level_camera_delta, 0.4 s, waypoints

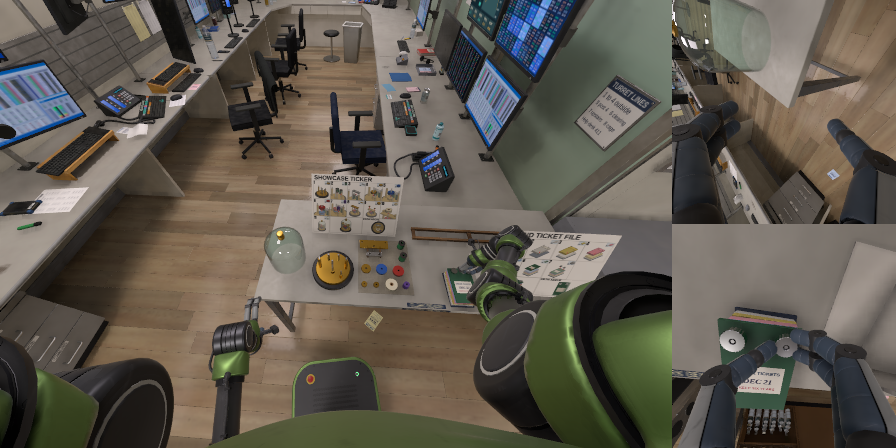R 554 881 395, 5 100 0, 98 -5 21, 14, tips 0 -16 144, 12 15 146, -12 16 146. L -269 813 197, -13 71 69, 13 70 -70, 98, tips 0 58 145, 12 -57 146, -12 -57 147. Base. Camera 959, 0 81 59, 100 0 0

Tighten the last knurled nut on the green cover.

R501500502501611502486t500523488i500482493m500483492 L500500500500500500501t500500500i500499500m500500500 B500500500
